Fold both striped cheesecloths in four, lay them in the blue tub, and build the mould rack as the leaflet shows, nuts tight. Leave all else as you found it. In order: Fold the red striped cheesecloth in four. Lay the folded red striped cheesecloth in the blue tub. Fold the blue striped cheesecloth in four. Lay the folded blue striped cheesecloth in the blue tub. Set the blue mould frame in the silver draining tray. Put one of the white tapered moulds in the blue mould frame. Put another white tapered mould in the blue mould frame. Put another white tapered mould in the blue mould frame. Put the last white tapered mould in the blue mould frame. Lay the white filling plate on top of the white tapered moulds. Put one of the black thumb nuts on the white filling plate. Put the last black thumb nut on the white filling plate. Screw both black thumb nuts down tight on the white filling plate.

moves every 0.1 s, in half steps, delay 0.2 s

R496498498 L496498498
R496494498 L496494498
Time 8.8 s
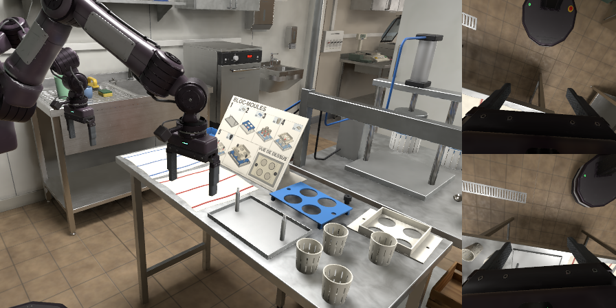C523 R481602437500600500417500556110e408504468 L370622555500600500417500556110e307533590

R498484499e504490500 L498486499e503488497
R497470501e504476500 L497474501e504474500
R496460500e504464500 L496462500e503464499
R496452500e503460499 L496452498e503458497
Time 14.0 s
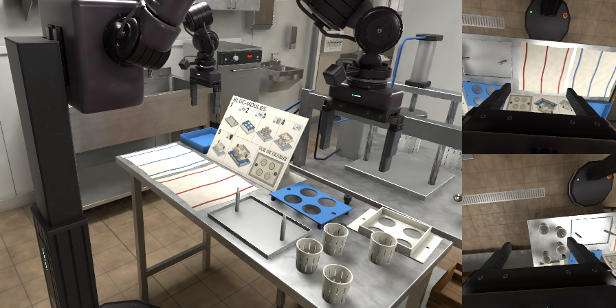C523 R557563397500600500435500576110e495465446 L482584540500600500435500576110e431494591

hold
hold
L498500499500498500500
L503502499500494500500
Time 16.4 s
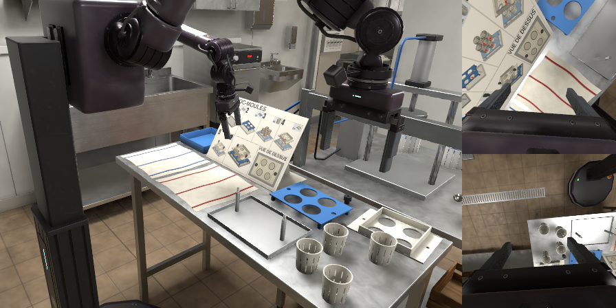C523 R557563397500600500435500576110e495465446 L508610561522597507474512404110e434519596

L503534534494436489500e501530498
L503530529493442491500e501524498
L499528528495448491500
L497526523497456492500
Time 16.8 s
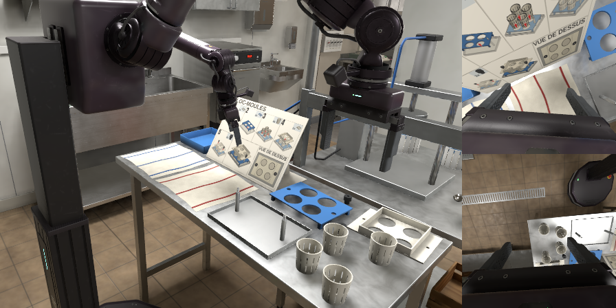C523 R557563397500600500435500576110e494465446 L510618568524596513526507404110e434526597

L498520521497464492500
L496516516498470495500
L495510511498478495500e505506493
L496506505499488497500
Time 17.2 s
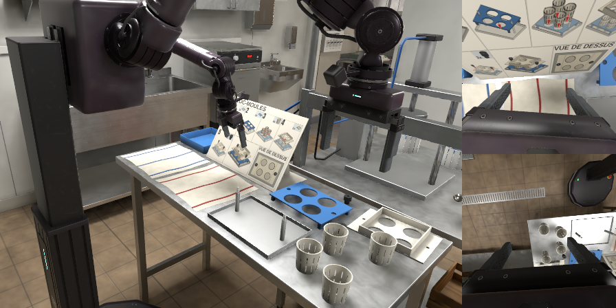C523 R557563397500600500435500576110e494465446 L510624574524595518555501417110e433531597

L497502503501496498500
hold
L496498500500500500500
hold
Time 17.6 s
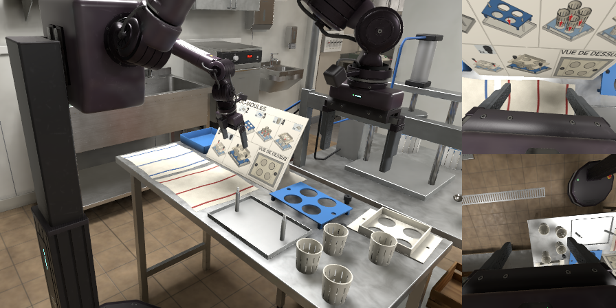C523 R557563397500600500435500576110e495465446 L510626575524595519562500422110e433532597

hold
L497498501
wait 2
R496498498
R494500498498498499500
R495502496496496498500
R496504494496494500500
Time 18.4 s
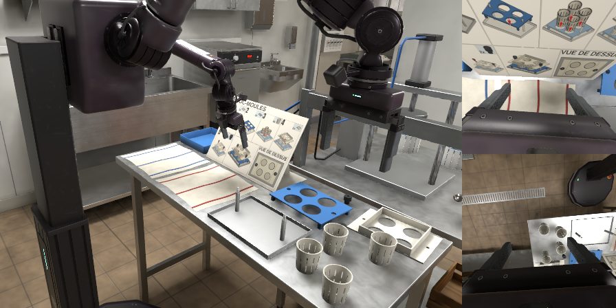C523 R557563397500600500435500576110e495465446 L510625575524595519562500422110e433532597

R495504491494492500500
R496506490492492499500
R496506490492492499500
R494508489492490499500
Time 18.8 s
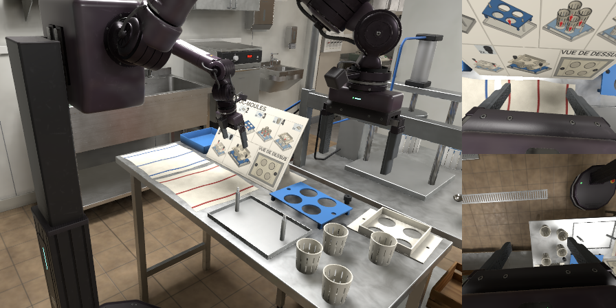C523 R556564395500600497432503573110e496465448 L510625575524595519562500422110e433532597

R493508486490488498500
R492508482489486500500
R493506480487484499500
R493508480487484499500
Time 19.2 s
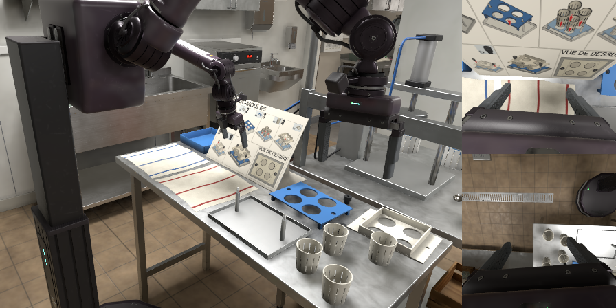C523 R556566393501599490427508567110e498467451 L510625575524595519562500422110e433532597

R491508479485482500500
R492508477482480501500
R491506475482480501500
R490504472481478503500
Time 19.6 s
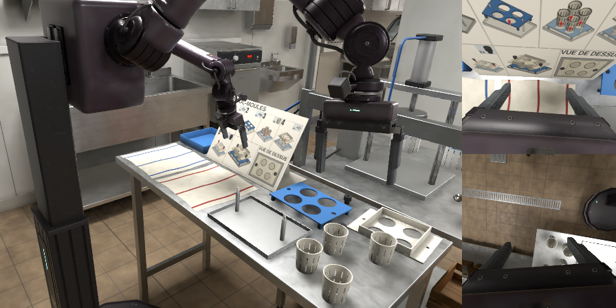C523 R555569388503598480418514556110e502469456 L510625575524595519562500422110e433532597

R490504472481476503500
R491504470479474504500
R489500469476472505500
R489498469475470507500
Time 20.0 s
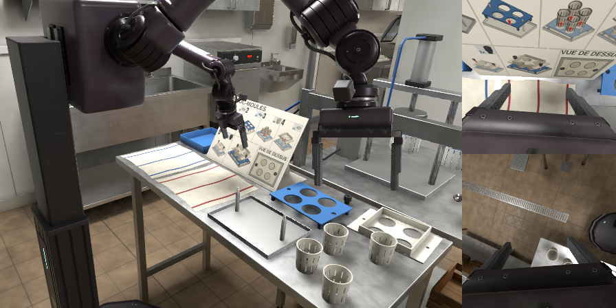C523 R554570382506594468410519539110e506473462 L510625575524595519562500422110e433532597

R490496468475468509500
R490494468474468511500
R491490470471466512500e523544540
R489486469470464514500e522548541
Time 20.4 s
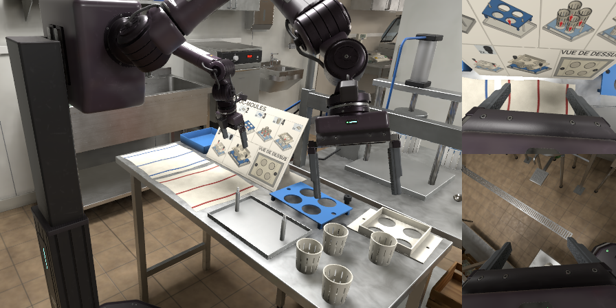C523 R552571375510587452403518514110e510479470 L510625575524595519562500422110e433532597

R490484472470462516500e521550539
R492480473469460517500e519554538
R493478475467460521500e517558537
R494474478465460522500e514560538
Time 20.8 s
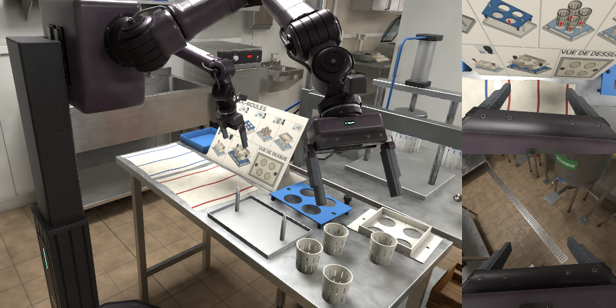C523 R551568368516576438402507483110e514488478 L510625575524595519562500422110e433532597

R497472481464458524500e513566538
R497470486463456528500e509568536
R499470491460456529500e505570535
R501468498459454531500e501574533
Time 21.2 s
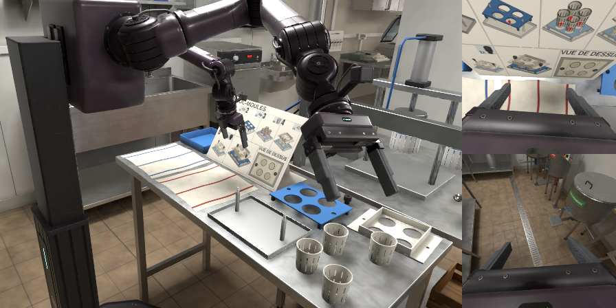C523 R551563363526562426413482454110e518501486 L510625575524595519562500422110e433532597

R503466503458454534500e499580530
R505466509457454536500e496584526
R503470514454456537500e488584523
R501472518454458537500e486584524
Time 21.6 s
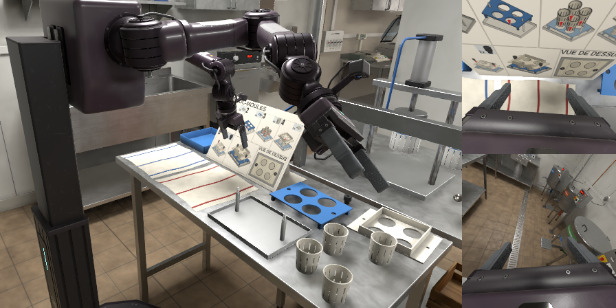C523 R552556363540546421441446439110e518517493 L510626575524595519562500422110e433532597

R501472520457462536500e482588517
R497472518459470535500e477588508
R490474513461478531500e472588504
R484472507465488527500e470588500
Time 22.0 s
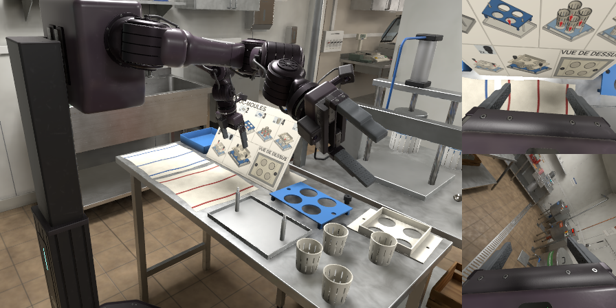C523 R553550367554533423480415451110e515536497 L510625575524595519562500422110e433532597

R480468501468500519500e464586494
R478462495470508514500e460586488
R475456492471514507500e458584481
R473450493472520499500e454580475
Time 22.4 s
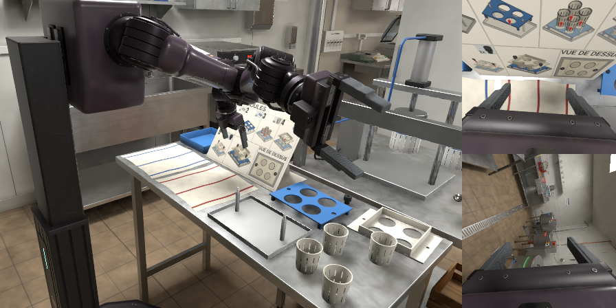C523 R551544368556523420504403475110e509555496 L510625575524595519562500422110e433532597

R475446498473522493500e449578470
R478444506470520490500e445574466
R482444517467516486500e440570462
R485444526465512485500e435566458
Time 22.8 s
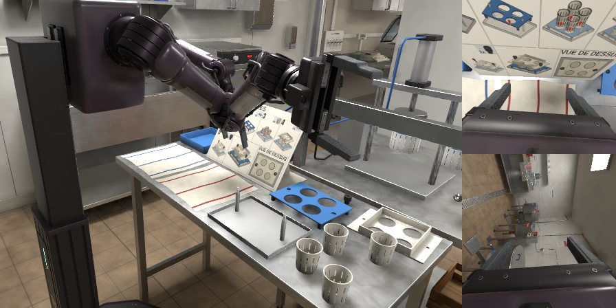C523 R546534367544506410503400495110e499573490 L510625575524595519562500422110e433532597

R487448536463508485500e432560455
R492454544464504483500e427554451
R496460552465500481500e425546445
R497468559462496482500e423538445
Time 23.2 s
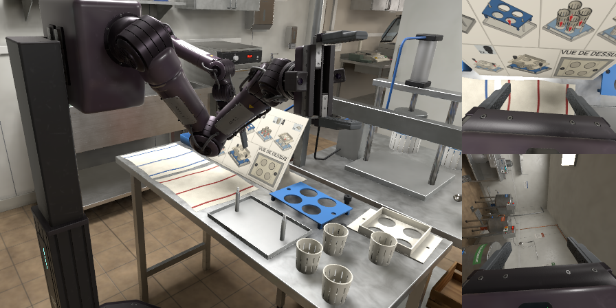C523 R544522373534477409493403522110e485588481 L510625575524595519562500422110e433532597

R498476566462492482500e422532444
R498484573464486483500e421526439
R496494578464482483500e418518438
R494504582463478485500e418508438
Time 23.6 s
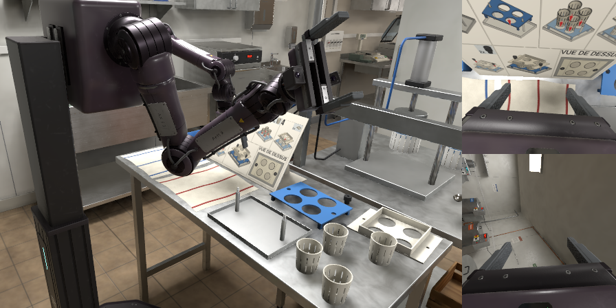C523 R544516386531449420479414547110e468596469 L510625575524595519562500422110e433532596

R492514583464474487500e418500438
R490522587466470488500e418492436
R493532601464464492500e421484435
R504546632457454500500e424476434
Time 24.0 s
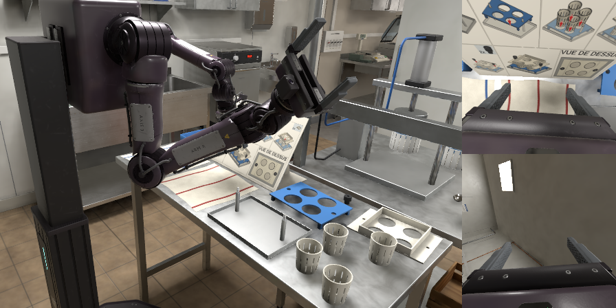C523 R543517404536426443461433563110e449599455 L510625575524595519562500422110e433532596

R522566689445442508500e438472435
R526578725442442510500e466476447
R514578722445448508500e494488463
R494572708450454501500e511496474
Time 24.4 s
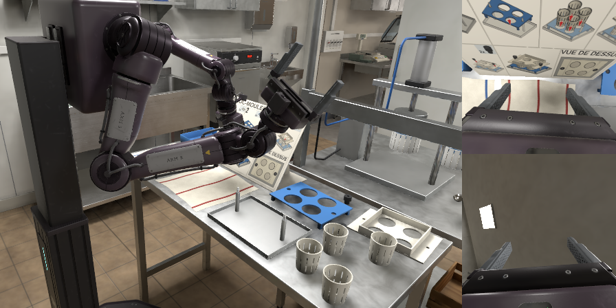C523 R545528435549414485438454563110e431594441 L510625575524595519562500422110e433532596

R470564689457458493500e522498479
R447558671464460487500e525500482
R426556653467460484500e528502484
R407552637473460480500e530502484
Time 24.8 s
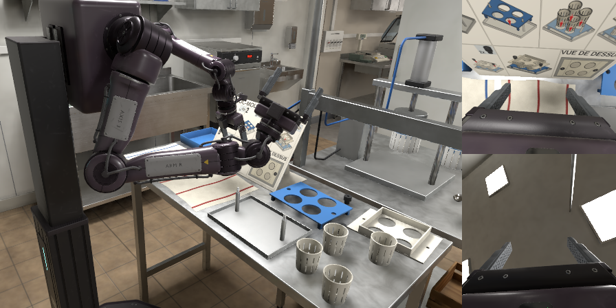C523 R544544480546418533418474550110e431592436 L510626575524595519562500422110e434532596

R393548618481458479500e534502486
R383540601487456479500e540502488
R372532590489452478500e548502488
R356520586491444475500e568502487
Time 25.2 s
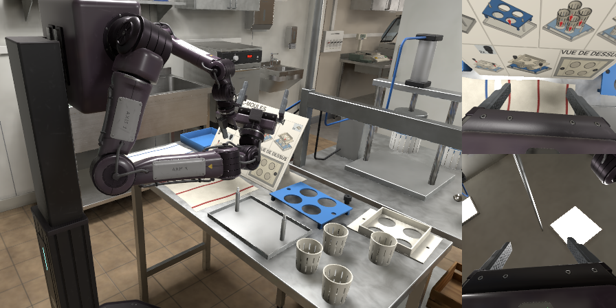C523 R525557510522422558404492526110e436592433 L510625575524595519562500422110e433532596

R340502588489434469500e599502487
R342490588480430464500e624498493
R357488584473436461500e632490505
R374494575469446459500e627484518
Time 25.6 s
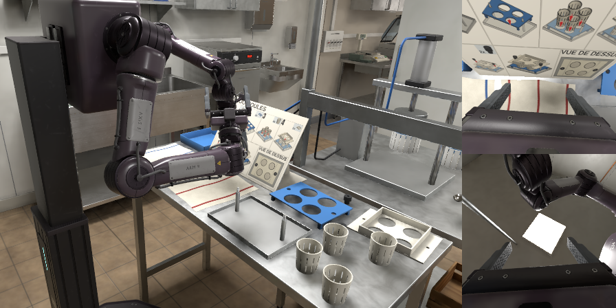C523 R494561529482425564402509484110e448592430 L510625575524595519562500422110e434532596

R386502566470456462500e611482529
R398510558471464466500e595482537
R404516549471470466500e584482543
R409522542473474467500e574480550
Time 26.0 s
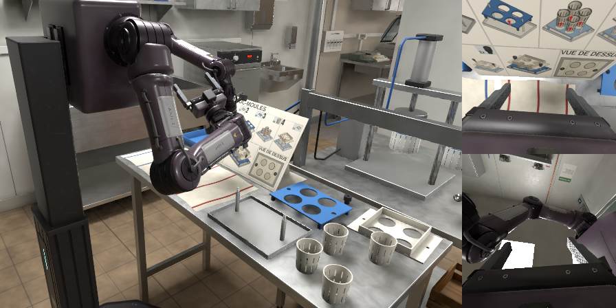C523 R466560545439448560422525442110e473590433 L510626575524595519562500422110e434532596

R416528537475478466500e568478554
R423534529476480464500e566476555
R431542521476482464500e562472554
R438548513477486462500e558468552
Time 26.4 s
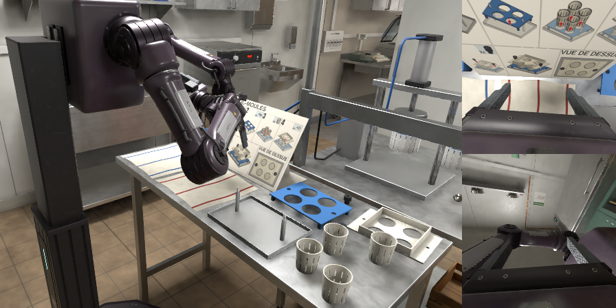C523 R447565555418475552443526422110e488586442 L510625575524595519562500422110e434532596

R449554507477488460500e556464549
R460560503478490459500e552460547
R470564499480492459500e548456546
R483568493480494459500e543454542
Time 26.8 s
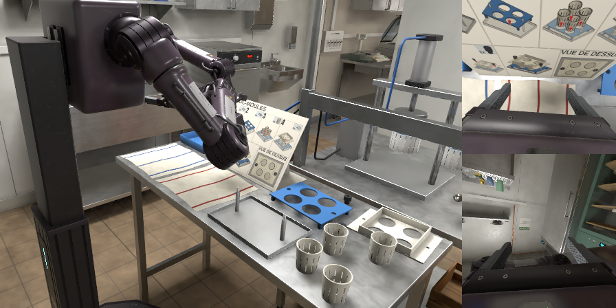C523 R433575558410506543460524412110e500580453 L510626575524595519562500422110e434532596

R496570490483496458500e540452538
R505568487483498458500e537450535
R517568485485500459500e534450533
R528566485486502460500e531450530
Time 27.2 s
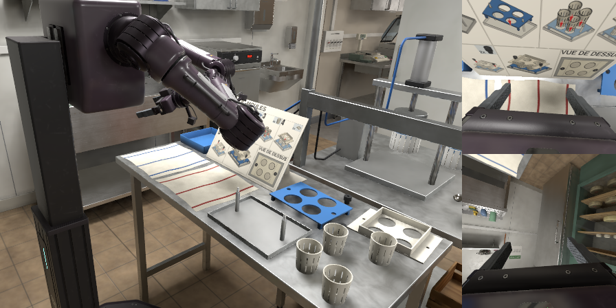C523 R429590556415539535471521406110e510570461 L510625575524595519562500422110e433532596

R534560486488502460500e527450529
R539552484490500461500e525448530
R539546484492500462500e520450530
R538538486494498463500e518450529
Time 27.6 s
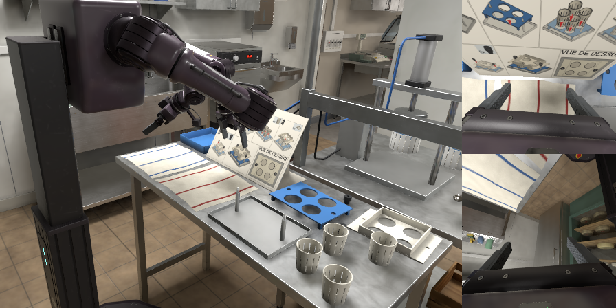C523 R435605553431566530476518405110e516560467 L510625575524595519562500422110e433532596

R537530485497494466500e516450530
R532524485498490469500e514450530
R526516485500488470500e509454532
R521510485501484472500e506452533
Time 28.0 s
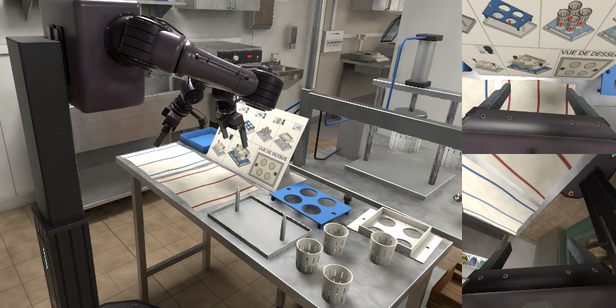C523 R444614550451584525483520403110e520549473 L510626575524595519562500422110e433532596

R518508483502480475500e501454535
R513504484502478475500e498456536
R511502483501478477500e496454535
R509500482500476478500e495456533
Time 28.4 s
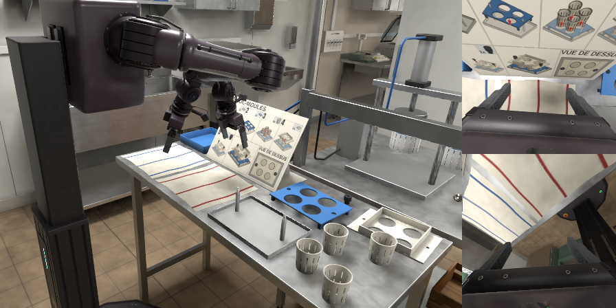C523 R450617547467592521500522402110e522538480 L510626575524595519562500422110e433532596

R509500482500476478500e493460532
R509498482499476480500e492460529
R512498481497476481500e490460528
R512498481497478481500e488462530
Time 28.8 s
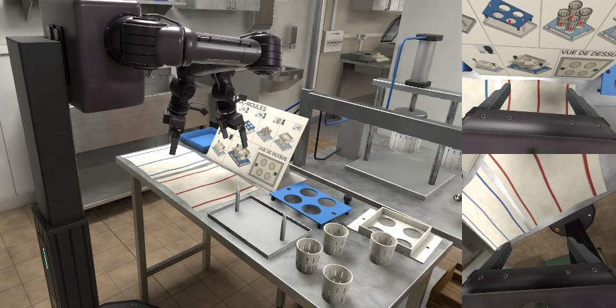C523 R453617543480596517521521405110e521529487 L510626575524595519562500422110e433532596

R513500484499480482500e487462525
R513500484498480484500e490464520
R515498485498482484500e488468519
R515498485497484486500e489472515
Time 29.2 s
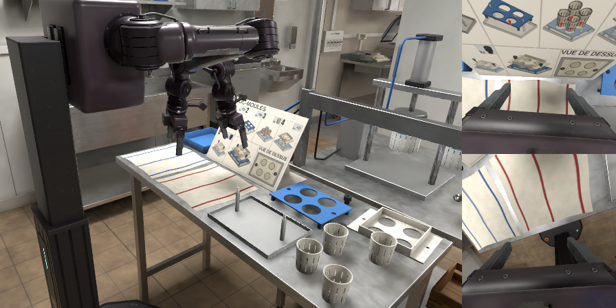C523 R456617539491599513539516409110e518520493 L510626575524595519562500422110e433532596

R515498485497486486500e490476513
R516496487496488488500e492476510
R514498488498488488500e492480508
R513498490498490490500e489482511
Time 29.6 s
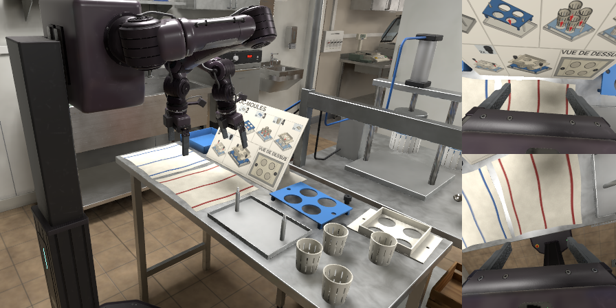C523 R460617536501599511552509415110e516514497 L510625575524595519562500422110e433532596

R512498492498492490500e492484508
R509496493499492493500e494486504
R508496492498494495500e495490502
R506498496498496495500e497492503
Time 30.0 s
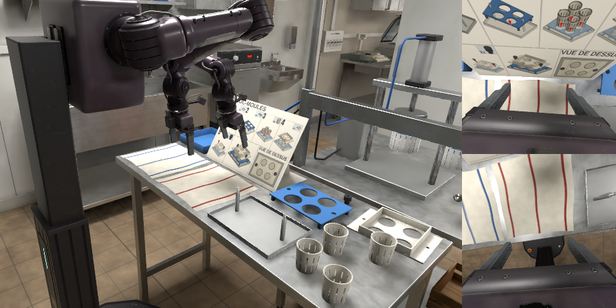C523 R463617534507599509559503419110e513509499 L510625575524595519562500422110e433532596

R503500497
R501498498501498498500
R499498497
hold
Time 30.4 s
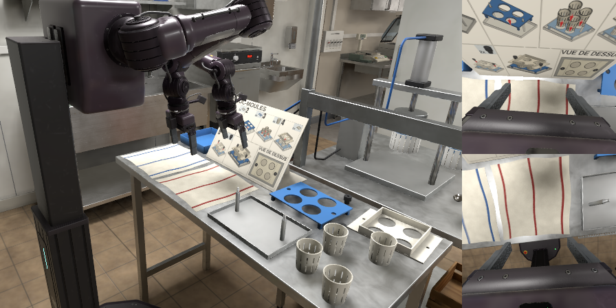C523 R465617533510599508562500421110e512508500 L510625575524595519562500422110e433532596

hold
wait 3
R494498498
hold
hold
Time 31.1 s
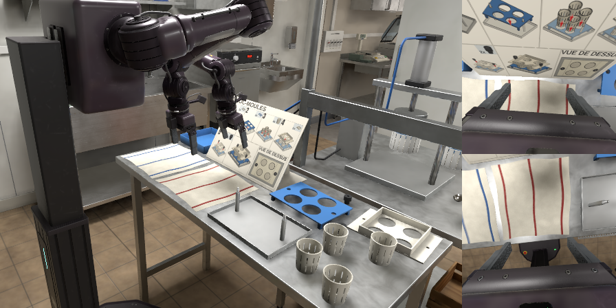C523 R465617533511599509562500422110e512507500 L510625575524595519562500422110e433532596

hold
R496518500500500500460 L496512498500500500460
R493536501500500500460 L494526498500500500460
R492548503500500500460 L494538498500500500460
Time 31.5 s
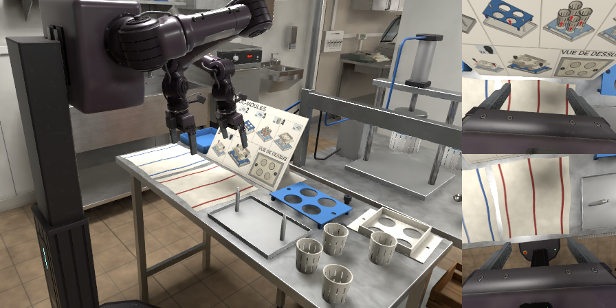C523 R465616533511599509562500422110e512507500 L510625575524595519562500422110e433532596

R492556503 L498544499
R492558503500500500460 L496548498501500498460
R492556503500500500460e489538521 L497548497501500498460
R491556501501500498463 L496546494500500500462
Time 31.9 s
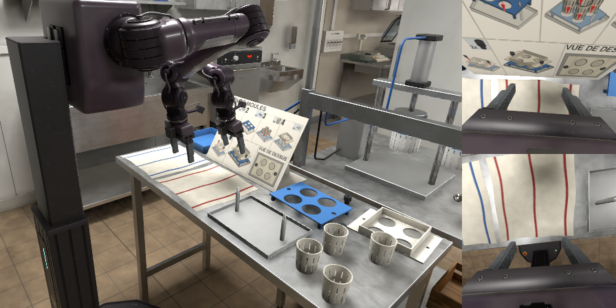C523 R464627534511599509562500422083e511515504 L509634575524595519562500422084e434537595

R491556501 L495546496
R490558502 L495546496
R492558503e496556500 L495546496
R493558501e499562491 L496544498
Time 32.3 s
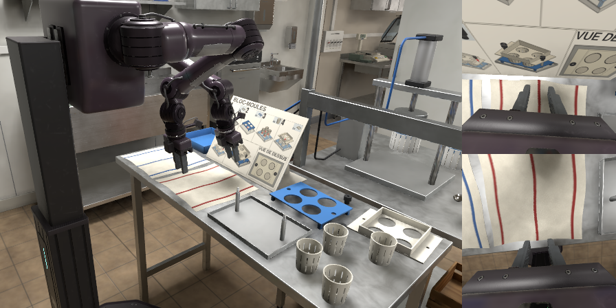C523 R462640534511599508562500422032e509524509 L509644574524595519562500422032e435543592

R495556502e500564485 L498540499499498497500
R495546502e502560479 L497534497
R494536500500502500500e503552477 L496526498500500500500
R496530498e502540479 L498522499
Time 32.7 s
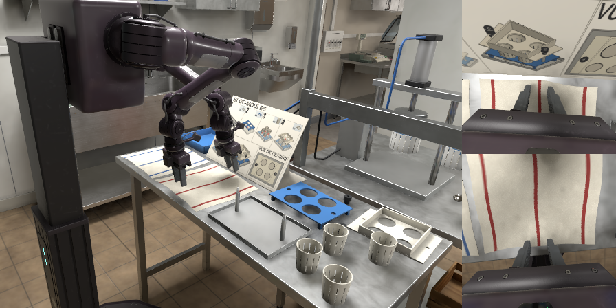C523 R461653535511599508563500422032e508538508 L509655574524595519563500422032e435548589

R498526499e500530485 L498520499
R498514499
hold
hold
